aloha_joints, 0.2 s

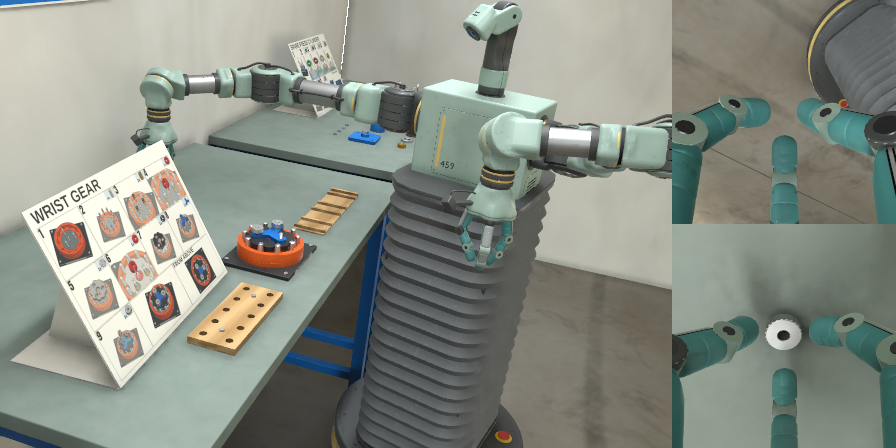R joints 93 85 -97 51 -120 105 -135, 321 -759 36, 0 0 -100, -37 -93 0, 38, tips 0 -27 146, 23 14 146, -23 14 147. L joints 113 40 -103 120 -104 100 -53, 409 165 141, 0 0 -100, -16 -99 0, 21, tips 0 18 146, 16 -9 147, -16 -9 147. Torso joints 315. Base. Camera 1569 496 676, -80 -45 -39, -52 84 11
[1.981, 0.703, -1.796, 2.102, -1.823, 1.752, -0.923, 0.15, 0.000, 0.018, 0.146, 0.016, -0.009, 0.147, -0.016, -0.009, 0.147, 1.621, 1.476, -1.696, 0.885, -2.095, 1.833, -2.360, 0.27, 0.000, -0.027, 0.146, 0.023, 0.014, 0.146, -0.023, 0.014, 0.147, 0.315, 0.000, 0.000, 0.000]

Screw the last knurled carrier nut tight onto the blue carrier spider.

[1.980, 0.704, -1.796, 2.102, -1.823, 1.752, -0.923, 0.15, 0.000, 0.018, 0.146, 0.016, -0.009, 0.146, -0.017, -0.009, 0.146, 1.563, 1.471, -1.702, 0.878, -2.023, 1.759, -2.331, 0.27, 0.000, -0.027, 0.147, 0.023, 0.013, 0.146, -0.023, 0.014, 0.147, 0.315, 0.000, 0.000, 0.000]
